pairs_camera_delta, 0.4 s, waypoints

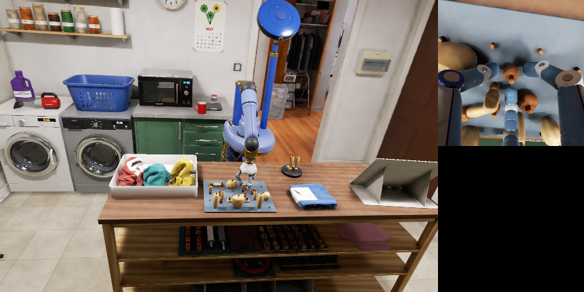R 152 217 1463, -6 89 44, 95 19 -25, 35, tips 0 -26 146, 22 13 146, -22 13 146. Base. Camera 860, 7 -90 -44

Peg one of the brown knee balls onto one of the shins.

position x=+0 y=+6 z=+4 rotation rx=-0.2 ry=+0.0 rz=+0.0 grip=-1 thumb thumb_x=+0 thumb_y=+1 thumb_z=+0 index index_x=-1 index_y=+0 index_z=+0 middle middle_x=+1 middle_y=+0 middle_z=+0 | base forward=+0 left=+0 turn_left=+0.0
